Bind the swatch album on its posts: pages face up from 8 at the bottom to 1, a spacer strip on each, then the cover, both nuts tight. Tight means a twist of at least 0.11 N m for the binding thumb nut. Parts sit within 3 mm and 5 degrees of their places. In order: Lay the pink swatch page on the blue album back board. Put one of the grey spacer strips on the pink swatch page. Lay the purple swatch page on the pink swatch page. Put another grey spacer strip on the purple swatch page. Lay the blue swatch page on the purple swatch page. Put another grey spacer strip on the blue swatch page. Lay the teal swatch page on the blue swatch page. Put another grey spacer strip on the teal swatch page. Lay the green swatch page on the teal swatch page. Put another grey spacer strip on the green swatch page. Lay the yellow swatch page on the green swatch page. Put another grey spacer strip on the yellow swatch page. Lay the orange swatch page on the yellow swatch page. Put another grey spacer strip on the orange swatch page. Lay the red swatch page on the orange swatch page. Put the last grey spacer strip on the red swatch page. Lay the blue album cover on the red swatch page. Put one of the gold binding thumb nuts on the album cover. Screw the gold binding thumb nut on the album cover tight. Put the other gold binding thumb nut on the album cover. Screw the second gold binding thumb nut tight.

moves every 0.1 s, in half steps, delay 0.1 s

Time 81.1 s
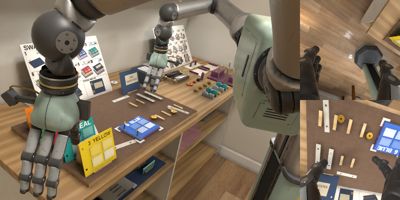C526 R524616536501600500474500403098t500440645i523603629m500556647r477603629e581523575 L469587354500600500517500599126t500576645i523426647m500426647r477426647e537483329

R454532526500452502500t500507499m500488496
R452532527500452500500t500508499m500489491
R450534527500452500500t500508500m500489488e454512487
R451536525500452502500t500508498m500490488e461522490
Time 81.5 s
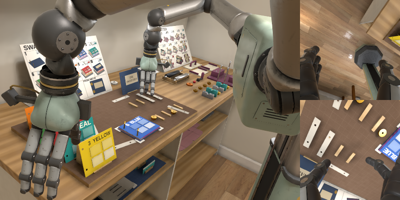C526 R513624542501600500510500401075t500448645i523603629m500540643r477603629e573523572 L469586354500600500517500599126t500576645i523426647m500426647r477426647e537484329

R453536525500454502500t500509495m500490492e463528491
R452536527500454502500t500510491m500490496e456528485
R452536527500452502500t500510488m500491498e460528486
R454534526500452502500t500509488m500494499e457524481
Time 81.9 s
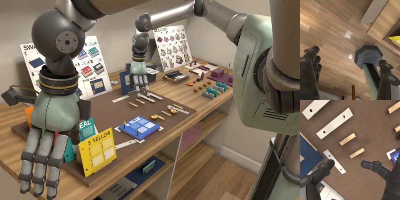C526 R502632548501600499545499411052t500458641i523603629m500528631r477603629e564528570 L469586354500600500517500599126t500576645i523426647m500426647r477426647e537483329

R454536526500456502500t500509492e458520479
R457536524501458502500t500508496m500499500e456524477
R469536517502468500500t500507499e467530484
R479538509500480502500t500506500
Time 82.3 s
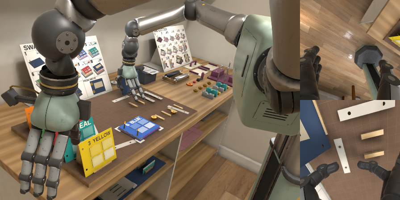C526 R491641554501600499573499431035t500470629i523603629m500522630r477603629e555534565 L469586354500600500517500599126t500576645i523426647m500426647r477426647e537483329

R491530504500490502500
R500518500t500503500
R502508499
hold
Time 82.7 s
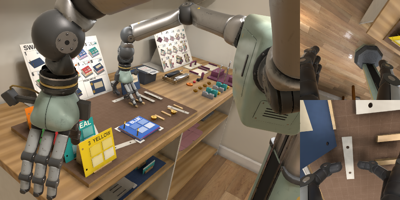C526 R488648556501600499579499439029t500475629i523603629m500522630r477603629e552538563 L469586354500600500517500599126t500576645i523426647m500426647r477426647e537483329

Rt500501500
hold
hold
R502504500
R500512500
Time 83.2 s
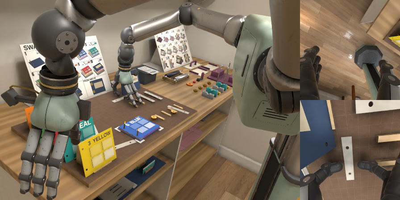C526 R488648555501600499579499439028t500476629i523603629m500522630r477603629e552538563 L469586354500600500517500599126t500576645i523426647m500426647r477426647e537483329

R500512500
R500506498t500501500m500498500
Rt500504500m500495500
Rt500508500
